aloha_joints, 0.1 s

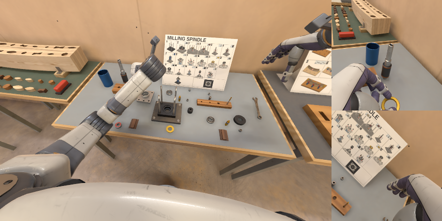R joints 67 57 -31 101 68 -96 19, 570 -347 293, 0 0 -100, 99 17 0, 96, tips 15 -12 123, 21 106 124, 4 106 125, -13 107 122, -28 104 102. L joints 48 18 -41 105 -11 -114 121, 642 185 185, 69 -9 -71, -13 -99 0, 11, tips 15 -33 125, 16 -64 126, 5 -54 95, -11 -49 89, -22 -45 78. Torso joints 605. Camera 124 10 549, 61 8 -79, 13 -99 0
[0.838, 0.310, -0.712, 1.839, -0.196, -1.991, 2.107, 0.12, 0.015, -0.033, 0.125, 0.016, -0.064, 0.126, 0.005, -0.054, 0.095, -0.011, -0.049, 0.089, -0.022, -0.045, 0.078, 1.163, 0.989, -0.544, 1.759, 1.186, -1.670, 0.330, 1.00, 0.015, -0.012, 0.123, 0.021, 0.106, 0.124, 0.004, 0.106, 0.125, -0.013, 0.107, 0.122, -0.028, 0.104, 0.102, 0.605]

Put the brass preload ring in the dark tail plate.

[0.805, 0.304, -0.748, 2.001, -0.214, -2.007, 2.107, 0.00, 0.015, -0.038, 0.123, 0.016, -0.059, 0.124, 0.005, -0.055, 0.096, -0.011, -0.049, 0.089, -0.022, -0.045, 0.078, 1.164, 0.989, -0.544, 1.759, 1.186, -1.671, 0.330, 1.00, 0.015, -0.012, 0.123, 0.021, 0.106, 0.124, 0.004, 0.106, 0.125, -0.013, 0.107, 0.122, -0.028, 0.104, 0.102, 0.605]
